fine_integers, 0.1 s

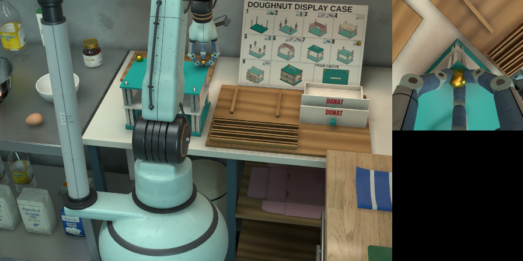R 475 -20 182, -1 0 -100, -98 -21 0, 13, tips 0 -15 146, 11 10 146, -11 10 146. Base. Camera -1022 -283 1088, 77 15 -61, 17 -99 -3
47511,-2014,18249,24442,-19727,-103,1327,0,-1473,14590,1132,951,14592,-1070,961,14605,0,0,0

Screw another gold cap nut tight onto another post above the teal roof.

47517,-2061,18553,25872,-17852,-57,1583,0,-1680,14588,1333,1054,14591,-1265,1114,14601,10,2,-1
